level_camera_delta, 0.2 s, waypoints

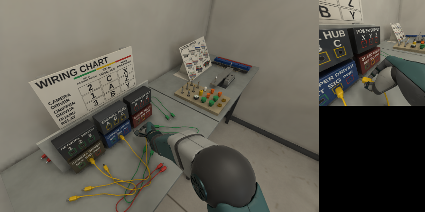R -108 634 508, -67 70 25, 33 -2 94, 3, tips 16 33 124, 16 58 126, 7 45 63. Base. Head 46 41. Camera 710, 0 66 75, 100 0 0

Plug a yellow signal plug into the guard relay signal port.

R505500504497503502497t501518494i503482493m500500500 B501500500 E500500
